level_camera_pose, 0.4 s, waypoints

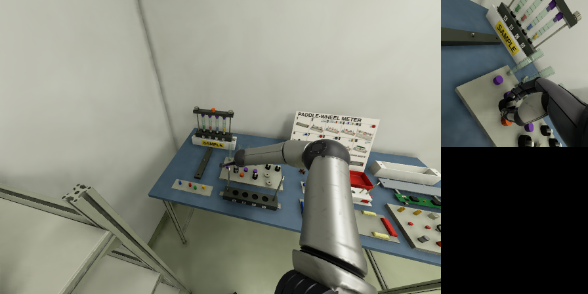R 83 591 525, 0 100 0, 6 0 100, 20, tips 13 22 104, 20 54 105, 5 54 105, -9 34 51. Base. Head -24 40. Camera 1508, 0 64 77, 100 0 0
R521648381500600500506500600020t500500500i500500500m500500500r500500500 B500500500 E500500

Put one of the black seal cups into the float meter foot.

R520627372500600500506500600005t501520494i498490497m500489496r500501497
